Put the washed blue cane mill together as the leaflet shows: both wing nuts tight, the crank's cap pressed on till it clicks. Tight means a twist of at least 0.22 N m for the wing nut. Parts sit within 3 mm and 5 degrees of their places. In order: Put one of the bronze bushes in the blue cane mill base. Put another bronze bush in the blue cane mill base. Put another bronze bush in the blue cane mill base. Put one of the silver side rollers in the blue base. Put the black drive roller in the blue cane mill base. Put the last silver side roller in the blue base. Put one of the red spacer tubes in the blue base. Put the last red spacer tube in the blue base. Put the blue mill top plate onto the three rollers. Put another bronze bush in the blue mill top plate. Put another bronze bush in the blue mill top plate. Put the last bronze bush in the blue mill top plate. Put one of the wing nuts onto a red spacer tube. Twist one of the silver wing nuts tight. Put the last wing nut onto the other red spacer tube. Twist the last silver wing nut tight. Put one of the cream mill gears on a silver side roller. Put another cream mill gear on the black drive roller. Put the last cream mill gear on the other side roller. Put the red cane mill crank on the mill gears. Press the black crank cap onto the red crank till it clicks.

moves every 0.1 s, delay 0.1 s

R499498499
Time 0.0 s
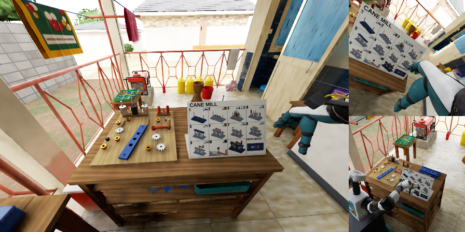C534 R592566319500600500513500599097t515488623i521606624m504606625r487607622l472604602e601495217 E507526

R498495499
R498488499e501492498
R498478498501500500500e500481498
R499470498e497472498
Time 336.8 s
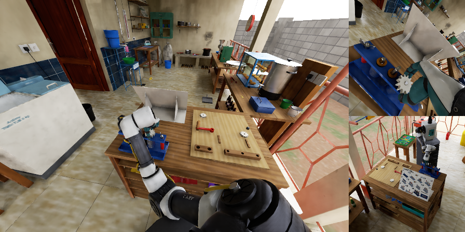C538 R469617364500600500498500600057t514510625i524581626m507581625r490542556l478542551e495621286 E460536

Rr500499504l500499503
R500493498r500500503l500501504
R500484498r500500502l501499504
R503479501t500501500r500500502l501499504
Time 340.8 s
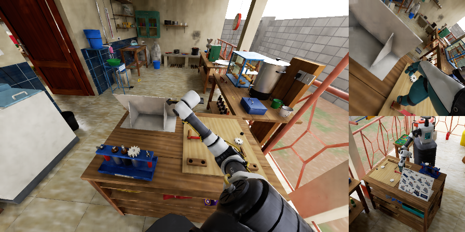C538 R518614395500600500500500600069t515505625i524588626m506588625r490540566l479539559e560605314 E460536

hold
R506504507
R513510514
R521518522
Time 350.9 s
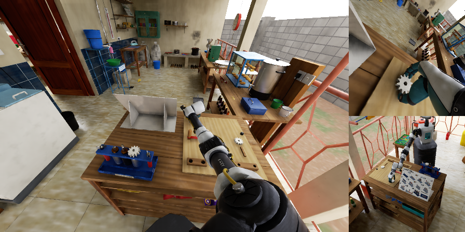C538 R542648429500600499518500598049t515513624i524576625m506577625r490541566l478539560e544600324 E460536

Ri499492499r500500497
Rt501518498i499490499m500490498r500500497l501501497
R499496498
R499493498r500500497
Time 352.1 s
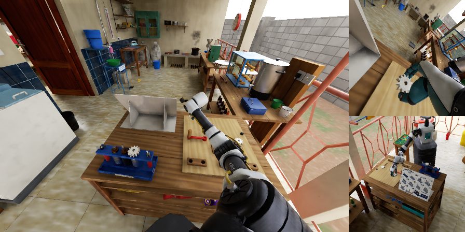C538 R538624417500600501514499599047t515514624i523576626m506576625r490542557l478541552e559600319 E460536

R486455468499503501500
R485456467499504500500
R484458467499504500500
R485459468499504500500
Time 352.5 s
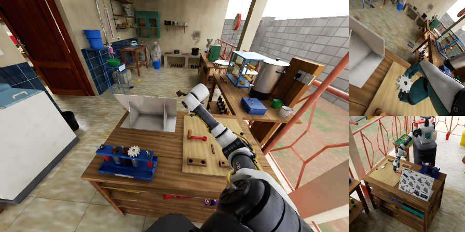C538 R532608404500600500518500598046t515515624i523575626m507576625r490542557l478541551e567596318 E460536

R487464472499504500500
R489471477500503500500
R492481485500502501500
R496490492
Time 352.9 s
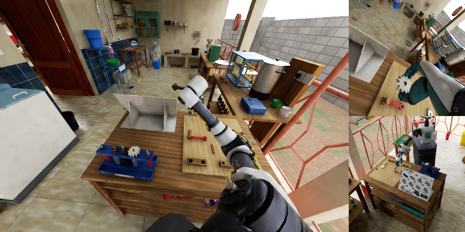C538 R528596394500600501523499597046t515515624i523575626m507576625r490542557l478541551e566594320 E460536

R499496497499501500500
hold
hold
hold
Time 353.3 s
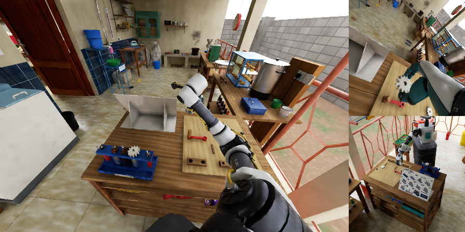C538 R527595393499600500524500597046t515515624i523575626m507576625r490542557l478541551e565594321 E460536

B499506506
B496517515
R497496497 B492529526
B489539535
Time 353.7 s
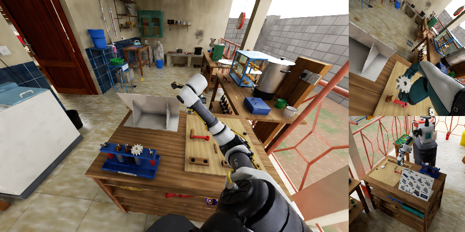C539 R526595392499600499524501597046t515515624i523575626m507576625r490542557l478541551e564594319 E460536

B487548543
B486554548
B485556551
B484556551
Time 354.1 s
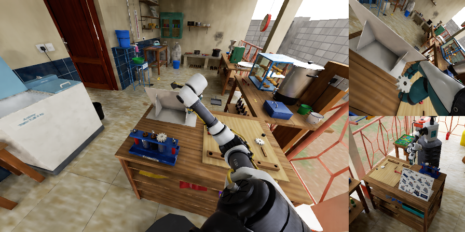C538 R527594393500600500524500597046t515515624i523575626m507576625r490542557l478541551e568595322 E460536

B485554549
B487549544
B489541538
B491531529
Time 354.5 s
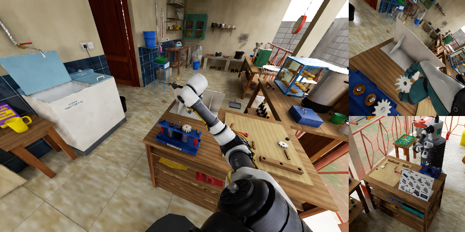C538 R528594394500600500524500597046t515515624i523575626m507576625r490542557l478541551e568594322 E460536

B495521518
B498509507
hold
hold
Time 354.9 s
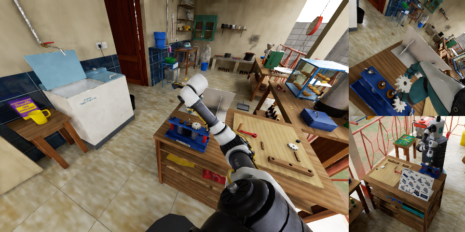C538 R528594394500600500524500597046t515515624i523575626m507576625r490542557l478541551e566594322 E460536

hold
hold
hold
hold
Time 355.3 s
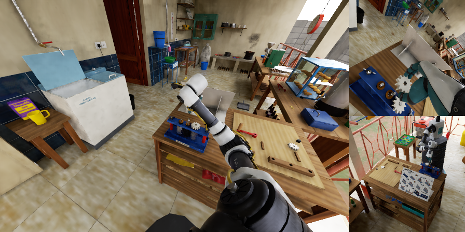C538 R527594393499600500524500597046t515515624i523575626m507576625r490542557l478541551e564594321 E460536

Ri501491498r499501499l500501499
hold
hold
hold
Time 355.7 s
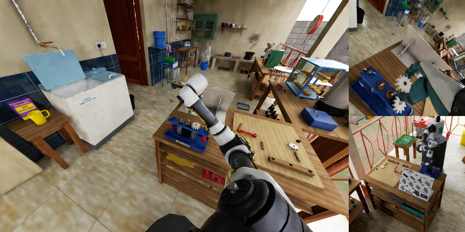C538 R527594393499600500524500597046t515515624i523575625m507576625r490543556l478542551e564594321 E460536

R498502492
R497506485500501500500
R498509483500502500500
R498510486500503501500
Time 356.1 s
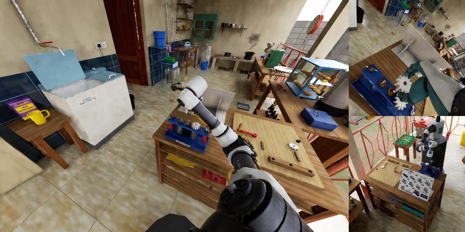C538 R527596390500600500524500597046t515515624i523575625m507576625r489543556l478542551e567594319 E460536

R499512492
R498514496
R499509499
R499503499
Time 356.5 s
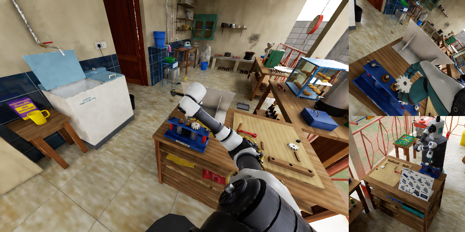C538 R526602387499600500527500596046t515515624i523575625m507576625r489543556l478542551e572594316 E460536

hold
hold
hold
R498501500501501497500
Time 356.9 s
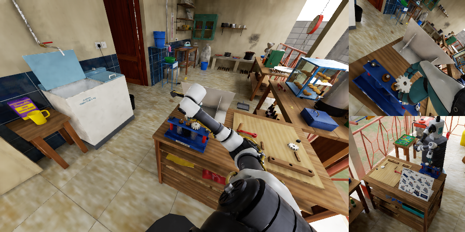C538 R526603387499600500527500596046t515515624i523575625m507576625r489543556l478542551e573594316 E460536

R498505501502501495500
R497507500
R499507500
R500506499
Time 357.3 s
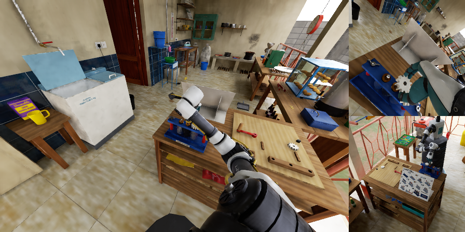C538 R526605388503600501527498596046t515514624i523575625m507576625r489543556l478542551e567600315 E460536

R500507499
R499506499
R499507499500501500500
R499506499500504500500
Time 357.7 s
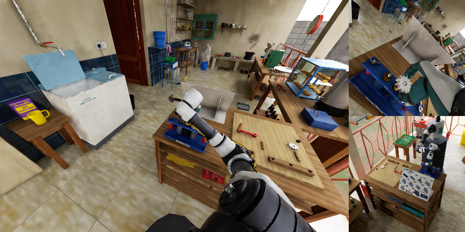C538 R526608388503600501527498596046t515514624i523575625m507575625r489543556l478542551e567602314 E460536

R500504499501507500500
R499504499501511499500
R500505499500514499500
R499505499500513500500
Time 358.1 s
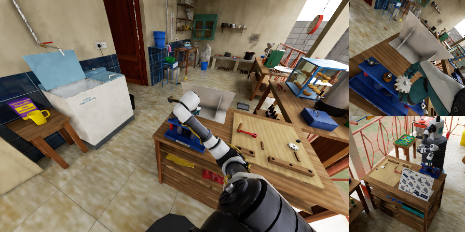C538 R526611388503600502538497592046t515514624i524575625m507575625r489543556l478542551e561606313 E460536

R500505499500510500500
R500507499t503518497i501493499m498492498
R501510499
R500514499499501499500t505519497i500493499
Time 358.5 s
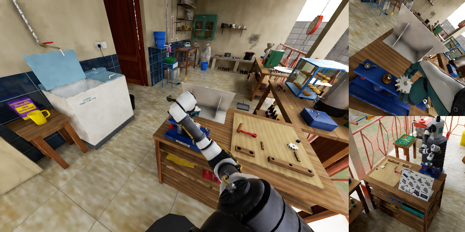C538 R526611389503600502548497587046t514514624i524574625m507576625r489543556l478542551e554610314 E460536

R500517499
R500516499t502519497i499492499m499492498
hold
Rt500519497
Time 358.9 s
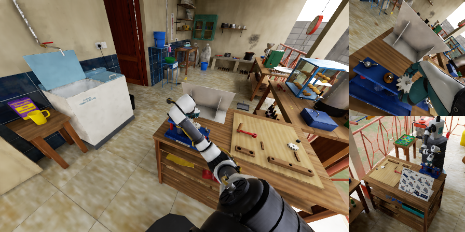C538 R526615389504600502549496587046t516514624i524574625m507575624r489543556l478542551e553611312 E460536

hold
hold
R500501499
R499498500
R499497500499502500500
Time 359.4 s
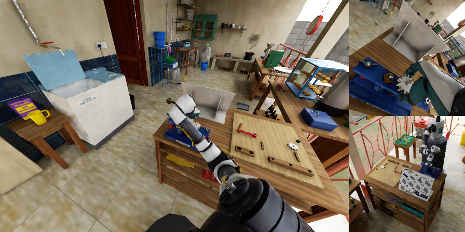C538 R526615389504600502549497587047t515514624i524574625m507575624r489543556l478542551e553611312 E460536

R499498499500504500500
R499498499500505500500
R499498499500504500500
R500498499500503500500
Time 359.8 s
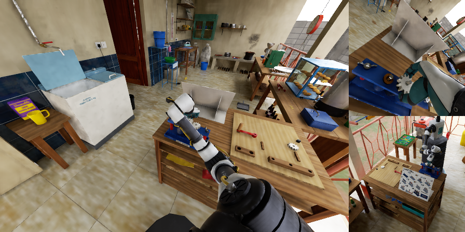C538 R526614389504600501553497585046t514514624i524574625m507576624r489543556l478542551e550612313 E460536

hold
hold
R500498498500502500500
R500498498500503500500
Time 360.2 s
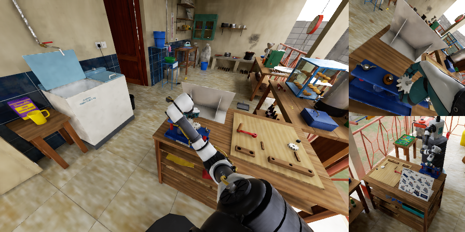C538 R526614389504600501555497584046t514514624i524574625m507576624r489543556l478542551e548612313 E460536

R500498499500503500500
R500499499500503500500
R500500499
R500501499
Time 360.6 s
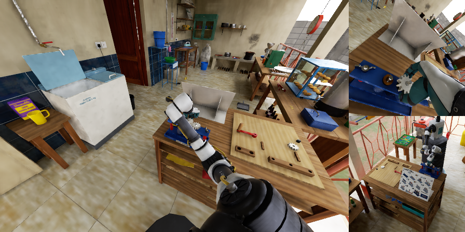C538 R526614389504600500558497582046t514514624i524574625m507576624r489543556l478542551e547612313 E460536

hold
R500501498
hold
Rt500519498i500493499m499491499
R500501499
hold
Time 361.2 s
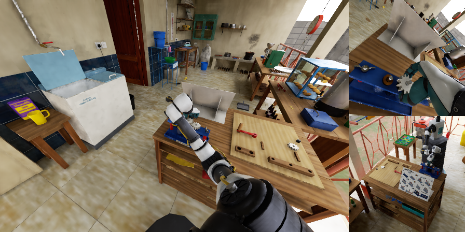C538 R526615389504600501558497581046t514514624i524574625m507576624r489543556l478542551e547612313 E460536

R500500499500499500500
hold
R500498498500498500500
R500498498500498500500
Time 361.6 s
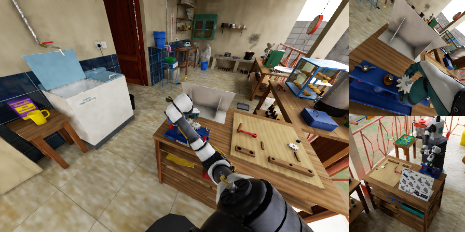C538 R526615389504600501558497582046t513514624i524573625m507575625r489543556l478542551e547612313 E460536

R500499499500498500500
R500499499500498501500t502519497
R500498499500498501500
R500498498500498500500
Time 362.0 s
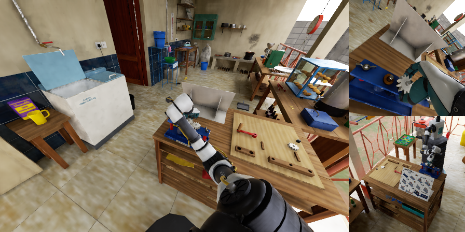C538 R526615389504600500555498583046t513514624i524574625m507576625r489543556l478542551e548612313 E460536

hold
hold
R499500499
R500503499
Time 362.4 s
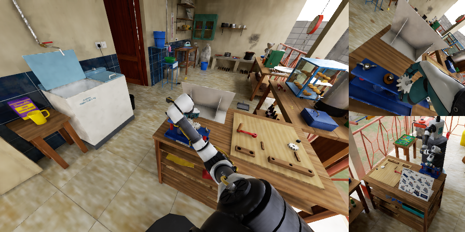C538 R526615389504600500554498584046t514514624i524574625m507576625r489543556l478542551e549612312 E460536

R500505499
R500505499
R500503499
hold
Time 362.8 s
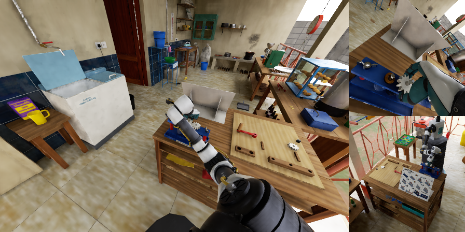C538 R526617389504600500554498584046t514514624i524574625m507576625r489543556l478542551e549613312 E460536

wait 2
Rt500510499i500497500m499495499
Rt500501500i500499500m500499500
Rt500498500i500502500m500502500
Rt500496500i500504500m500504500
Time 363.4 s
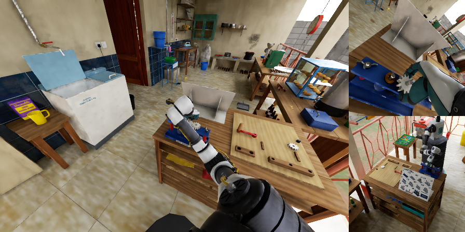C538 R526618389504600500554498584048t514513625i524574625m507576625r489543556l478542551e550613311 E460536

Rt500492500i500512500m500511500r500499502l500499501
Rt501492500i500512500m500510500r501497503l501498505
Rt501497500i500508500m500506500r500499505l500499504
Rt501501500i500502500r500499503l501499506
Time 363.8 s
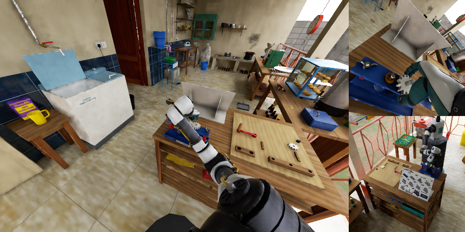C538 R526618389504600500554498584065t514505625i524584626m507585625r490542557l478541552e550613311 E460536

R499494498t500503500r500501505
R499486498r500499505l501499504
R499479499r500499505
R500476499
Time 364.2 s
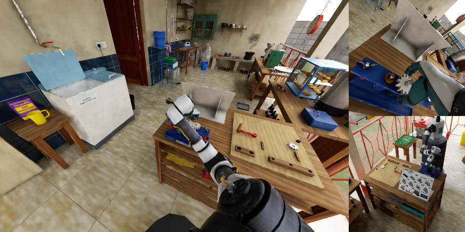C538 R526616388504600500554498584065t515507625i524586626m507586625r490541563l479540558e549612312 E460536

R500481500
R500489499
R500495499
R500497499501500500500
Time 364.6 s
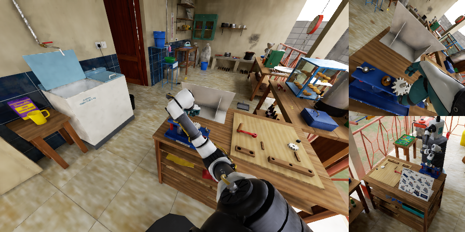C538 R526609389503600500554498584065t515507625i524586626m507586625r490540566l479539559e548610315 E460536

hold
hold
R500497498500495501500t500498500i500502500m499502500
R500496499499490502500
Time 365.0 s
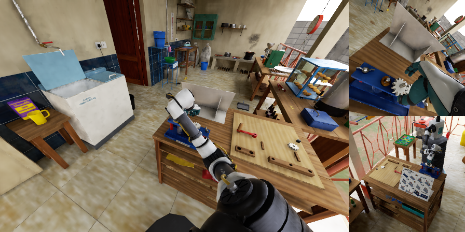C538 R526609389503600501554497584065t515507625i524586626m507586625r490540566l479539559e548610315 E460536

R501495499499487502500
R502494498499487502500
R503493497500489502500
R505491496500491502500
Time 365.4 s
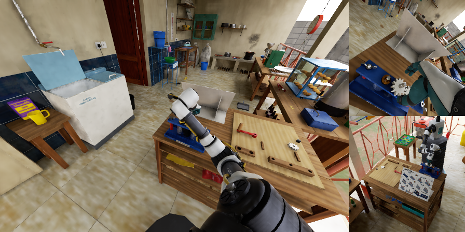C538 R527608389501600500541499591069t515505625i524588626m506588625r490540566l479539559e559606315 E460536

R506490497500493501500
R508491501500495500500
R512492511500497500500
R517493521500498500500
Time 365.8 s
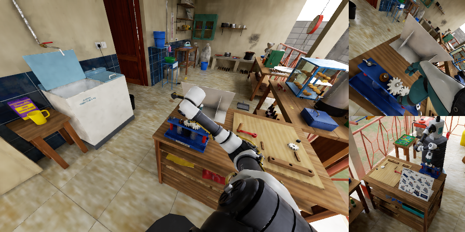C538 R529605388500600500531500595069t515505625i524588626m506588625r490540566l479539559e574595315 E460536

R518495525
R515497522
R509498513
R503498505
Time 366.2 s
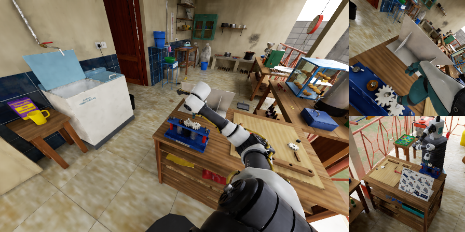C538 R536604397500600500529500596069t515505625i524588626m506588625r490540566l479539559e578587316 E460536

hold
hold
hold
B500499497
